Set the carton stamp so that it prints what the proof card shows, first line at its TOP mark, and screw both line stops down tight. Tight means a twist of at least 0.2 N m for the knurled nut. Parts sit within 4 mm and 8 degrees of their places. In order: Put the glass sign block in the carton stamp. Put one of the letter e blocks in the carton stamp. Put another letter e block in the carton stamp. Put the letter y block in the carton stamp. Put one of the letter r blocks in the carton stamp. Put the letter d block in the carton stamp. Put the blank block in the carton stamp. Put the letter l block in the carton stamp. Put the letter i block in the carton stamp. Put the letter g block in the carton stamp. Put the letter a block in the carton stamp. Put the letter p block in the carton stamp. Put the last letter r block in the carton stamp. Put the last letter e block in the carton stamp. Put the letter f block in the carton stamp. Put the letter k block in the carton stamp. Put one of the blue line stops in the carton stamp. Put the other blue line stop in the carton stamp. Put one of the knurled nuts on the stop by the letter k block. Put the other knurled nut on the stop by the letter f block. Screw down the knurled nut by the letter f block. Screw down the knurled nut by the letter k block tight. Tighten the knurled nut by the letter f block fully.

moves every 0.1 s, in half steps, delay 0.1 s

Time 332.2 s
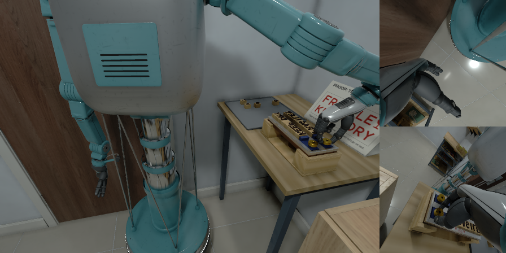C531 R604584376500600500400500510009t514529624i516563625m507543571e566512367 L391674402497557418525421444096t515512623i521394624m504394625e397555419

R500500500500542500500t503516495i502482494m500500497
R501500498500548500500t504518494i502480493m500500497
R501500498500550500500i503481493m500500497
R500500498500552500500t505516495i503483494m500500497
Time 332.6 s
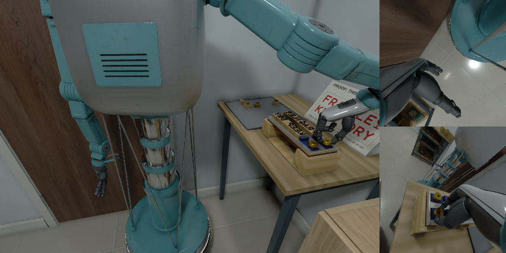C531 R604584376500600500408500539009t514529624i515562625m507544567e564513366 L391674402497557418525421444096t515512623i521394624m504394625e397555419

R500500498500552500500t504518495i503481493m500500497
R500498498500550500500t505518494
R498498499500550500500m500501498
R498500499500552500500
